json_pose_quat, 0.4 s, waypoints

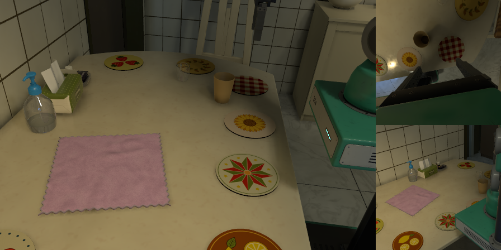R 343 -351 1006, 0 0 -100, 0 -100 0, 103. Camera 454 792 1357, 7 -83 -55, -99 -12 5
{"arm": {"position": [0.343, -0.351, 1.006], "rotation": [0.000, -1.000, -0.002, 0.000], "gripper": 0.103}}

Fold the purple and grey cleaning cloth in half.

{"arm": {"position": [0.415, -0.262, 0.978], "rotation": [-0.001, -1.000, -0.022, 0.001], "gripper": 0.093}}
